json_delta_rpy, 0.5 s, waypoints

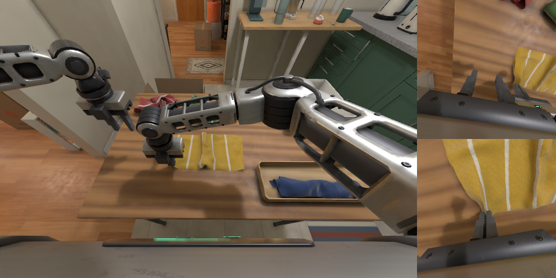R 336 133 884, -1 0 -100, 0 -100 0, 2. L 411 278 992, 0 0 -100, 0 -100 0, 40. Base. Head 0 54. Camera 113 0 1338, 58 0 -81, 0 -100 0

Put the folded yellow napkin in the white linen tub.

{"right": {"position": {"x": 10.7, "y": -55.9, "z": 104.6}, "rotation": {"roll": -0.4, "pitch": 0.1, "yaw": 15.2}, "grip": 0.01}, "left": {"position": {"x": 0.1, "y": -0.1, "z": -0.3}}}
